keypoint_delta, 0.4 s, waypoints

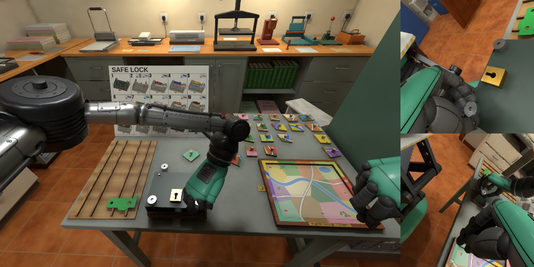R 287 304 123, 0 100 0, -100 0 8, 0, tips 15 58 119, 22 45 123, 5 40 120, -10 42 57, -21 42 52. L -9 430 223, 0 100 0, 65 0 76, 17, tips 15 -29 124, 24 -61 126, 6 -60 126, -10 -42 57, -21 -41 52. Base. Head 6 34. Camera 1306, -1 65 76, 100 1 0

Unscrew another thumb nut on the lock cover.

R500500500t502506497i499495498m500501500r500500500l500500500 L500500501485501493516501508t502487497i499507498m500509496r500498499l500499499 B500500500
